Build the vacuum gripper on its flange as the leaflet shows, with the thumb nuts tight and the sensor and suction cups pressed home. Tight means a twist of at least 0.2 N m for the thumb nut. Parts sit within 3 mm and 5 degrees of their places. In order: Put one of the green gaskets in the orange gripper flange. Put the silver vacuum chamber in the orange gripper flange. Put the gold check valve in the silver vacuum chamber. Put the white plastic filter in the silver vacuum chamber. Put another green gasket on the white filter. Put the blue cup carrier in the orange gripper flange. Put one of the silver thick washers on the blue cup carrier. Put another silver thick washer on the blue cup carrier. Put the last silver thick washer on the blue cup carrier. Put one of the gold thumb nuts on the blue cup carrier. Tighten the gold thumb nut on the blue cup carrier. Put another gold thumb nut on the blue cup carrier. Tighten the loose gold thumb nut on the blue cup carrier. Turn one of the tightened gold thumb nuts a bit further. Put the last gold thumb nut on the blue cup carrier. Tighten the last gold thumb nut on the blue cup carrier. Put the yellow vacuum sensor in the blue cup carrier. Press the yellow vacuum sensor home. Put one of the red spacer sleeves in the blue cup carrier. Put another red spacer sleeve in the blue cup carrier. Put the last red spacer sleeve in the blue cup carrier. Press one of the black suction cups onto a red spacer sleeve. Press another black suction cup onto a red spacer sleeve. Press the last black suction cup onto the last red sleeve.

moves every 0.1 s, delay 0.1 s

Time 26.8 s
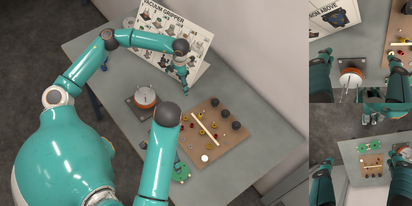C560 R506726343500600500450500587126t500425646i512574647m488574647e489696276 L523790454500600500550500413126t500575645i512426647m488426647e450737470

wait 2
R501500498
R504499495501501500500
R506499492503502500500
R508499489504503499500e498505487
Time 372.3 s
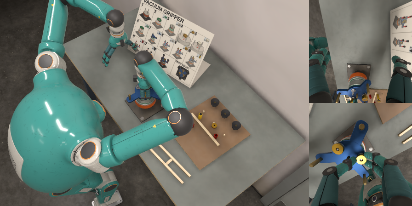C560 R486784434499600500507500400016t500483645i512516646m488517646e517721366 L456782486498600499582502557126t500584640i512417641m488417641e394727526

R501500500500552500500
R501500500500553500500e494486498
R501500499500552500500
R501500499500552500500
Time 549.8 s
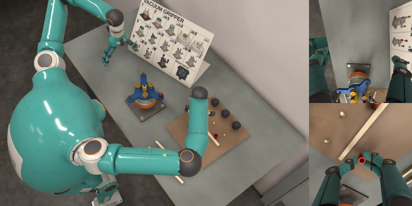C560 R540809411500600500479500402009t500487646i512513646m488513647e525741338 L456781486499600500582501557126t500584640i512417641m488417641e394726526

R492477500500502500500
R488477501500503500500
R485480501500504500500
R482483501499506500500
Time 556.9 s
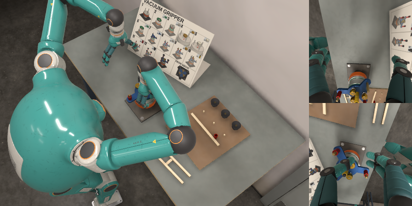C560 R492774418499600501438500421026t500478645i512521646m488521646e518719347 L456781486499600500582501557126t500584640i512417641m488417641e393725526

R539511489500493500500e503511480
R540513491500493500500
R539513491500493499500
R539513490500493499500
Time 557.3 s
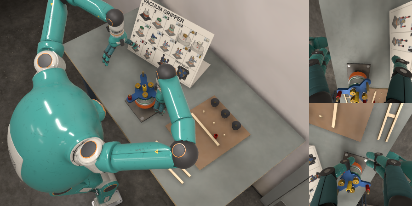C560 R509778413499600501447500415026t500478645i512521646m488521646e520724338 L456781486499600500582501557126t500584640i512417641m488417641e393725526

R540513490500493499500
R540513490500493500500
R538513491500493500500
R539513490500493499500
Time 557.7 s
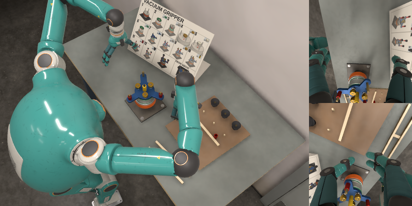C560 R524783409499600500455500411026t500478645i512521646m488521646e521730333 L456781486499600500582501557126t500584640i512417641m488417641e393725526

R539513490500493499500
R539513490500493499500
R538513490500493500500e502506501
R538513490500493500500
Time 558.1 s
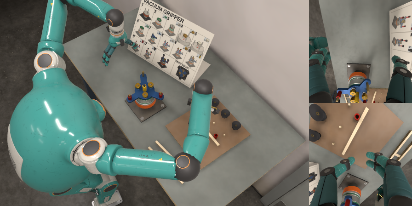C560 R543790404499600500466500406026t500478645i512521646m488521646e522734332 L456781486499600500582501557126t500584640i512417641m488417641e393725526

R538513491500493499500
R538516490500493499500
R534519491500494499500
R524528492500496499500
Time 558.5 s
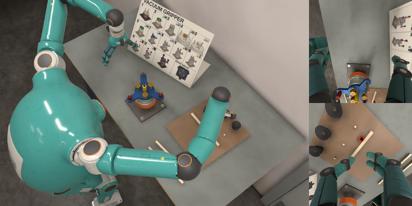C560 R559796399499600500476500403026t500478645i512521646m488521646e523738334 L456781486499600500582501557126t500584640i512417641m488417641e393725526

R514535495
R505528497
R501515499
R500505500
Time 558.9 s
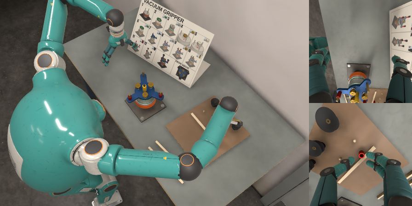C560 R566808397499600500480500402026t500478645i512521646m488521646e525744335 L456781486499600500582501557126t500584640i512417641m488417641e393725526

hold
hold
hold
R500503500
R500506500
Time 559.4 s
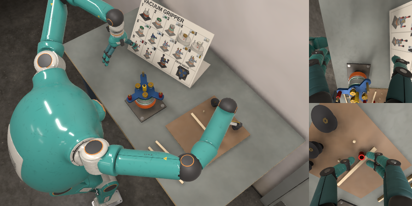C560 R566809397500600500480500402026t500478645i512521646m488521646e525744335 L456781486499600500582501557126t500584640i512417641m488417641e393725526

R500507500
R500506500
R500505500
R500504500
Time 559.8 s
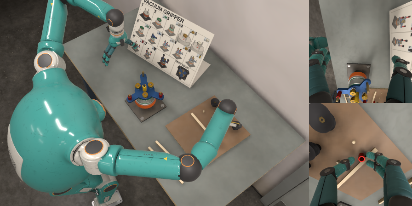C560 R567812397500600500480500402026t500478645i512521646m488521646e525746335 L456781486499600500582501557126t500584640i512417641m488417641e393725526

hold
R500501500
hold
hold
Rt500505500i500496500m500496500
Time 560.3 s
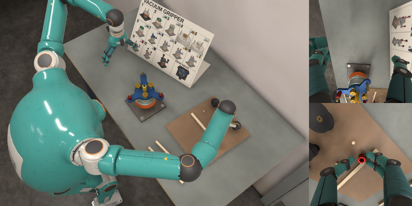C560 R566813397500600500480500402026t500478645i512521646m488521646e525746335 L456781486499600500582501557126t500584640i512417641m488417641e393725526

hold
Rt500505500i500496500m500496500
Rt500505500i500496500m500496500
Rt500505500i500496500m500496500
Rt500505500i500496500m500496500
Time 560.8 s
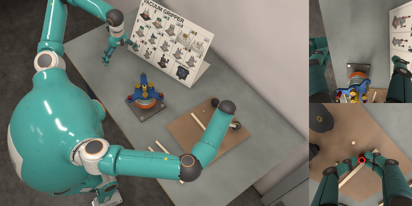C560 R566813397500600500480500402016t500483645i512517646m488517646e525746335 L456781486499600500582501557126t500584640i512417641m488417641e393725526

Rt500505500i500496500m500496500
Rt500500499i500495500m500501500
Rt500502499i500499500m500499500
Rt500505498i500498499m500496499
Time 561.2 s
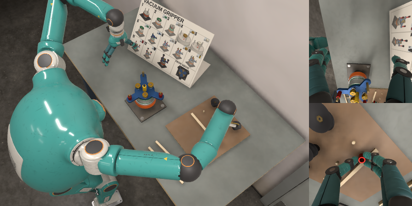C560 R566813397500600500480500402010t500487646i512514647m488515647e525746335 L456781486499600500582501557126t500584640i512417641m488417641e393725526

Rt500505499i500500499m500497499
Ri500499499
Ri500498499m500497499
hold
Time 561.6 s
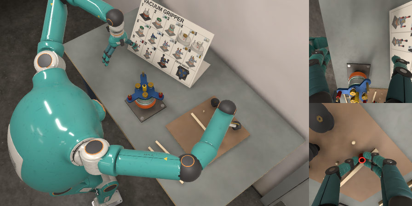C560 R566813397500600500480500402010t500488646i512514647m488515647e525746335 L456781486499600500582501557126t500584640i512417641m488417641e393725526

Ri500497499
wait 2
R500499500
R500497500
R500494500t500504498
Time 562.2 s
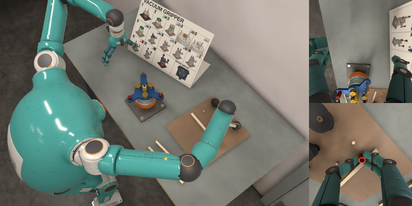C560 R566813397500600500480500402009t500488646i512514646m488515647e525746335 L456781486499600500582501557126t500584640i512417641m488417641e393725526

R500491500m500496498
R499487501
R497484503500501500500
R495480504m500496499
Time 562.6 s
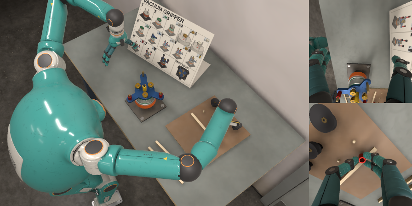C560 R566810397500600500480500402009t500488645i512514646m488514646e525745335 L456781486499600500582501557126t500584640i512417641m488417641e393725526

R493477505500501500500i500497499
R489477509500502500500
R485481512500503501500e499488504
R482485515500503501500 Le500504501
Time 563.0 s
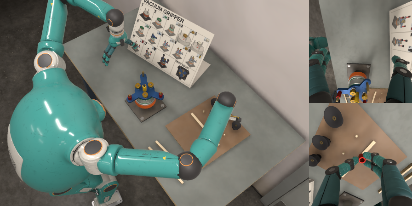C560 R563800399500600500477500403009t500488645i512514646m488514646e524741335 L456781486499600500582501557126t500584640i512417641m488417641e393725526

R481488515
R481485517501502499500
R479495515499503501500
R480490516500503500500
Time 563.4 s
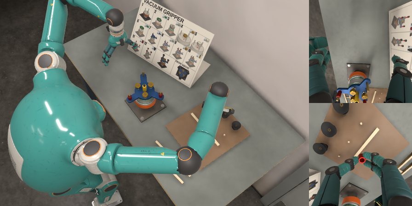C560 R556794405500600501474500403009t500488645i512514646m488514646e524736338 L456781486499600500582501557126t500584640i512417641m488417641e393726526

R480489516500503500500
R480489516500503500500
R481489516500503501500
R480490516500502501500
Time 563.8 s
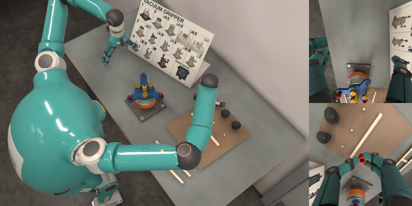C560 R547790413500600500469500405009t500488645i512514646m488514646e523733342 L456781486499600500582501557126t500584640i512417641m488417641e393726526

R480490517500502500500
R480490516500503500500
R480490516500503500500
R480489515500503500500
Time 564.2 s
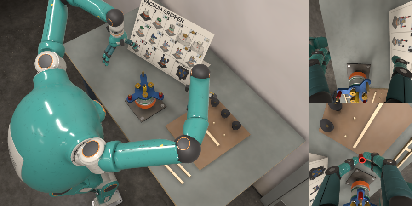C560 R538786420500600500466500406009t500488645i512514646m488514646e523731347 L456781486499600500582501557126t500584640i512417641m488417641e393726526

R480489516500503500500
R480489516500503500500
R480490517500502500500
R481490517500502500500
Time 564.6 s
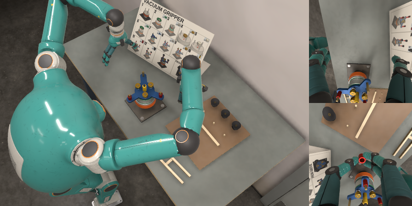C560 R529781427500600500461500408009t500488645i512514646m488514646e522728353 L456781486499600500582501557126t500584640i512417641m488417641e393726526

R480490517500503501500
R479492516500503501500
R479494516500503500500
R479496516500503500500
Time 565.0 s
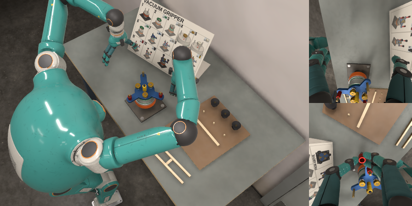C560 R521777434499600500458500409009t500488645i512514646m488514646e521726360 L456781486499600500582501557126t500584640i512417641m488417641e393726526

R479497516500503500500
R479497516501503500500
R479497517501503500500
R478498517500503500500
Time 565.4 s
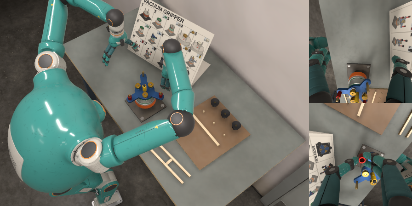C560 R512775441500600500454500411009t500488645i512514646m488514646e518724367 L456781486499600500582501557126t500584640i512417641m488417641e393726526

R478497517500504500500
R478497517500504500500
R478497516500503500500
R478498517500503500500
